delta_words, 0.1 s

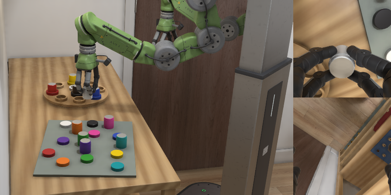R 118 662 2167, 0 100 0, -60 0 -80, 126, tips 18 -74 147, 18 74 147, -18 74 147, -18 -74 147. L -188 696 1708, 0 100 -1, -30 -1 -95, 12, tips 19 13 145, 18 -15 145, -18 -14 145, -18 13 145. Base. Camera 802, 2 39 92, 100 -5 0

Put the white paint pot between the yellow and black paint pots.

R tipaway 0 L left 19 away 55 cw 7 close 12t499480490i500529485m500528485r500474487 B500500500
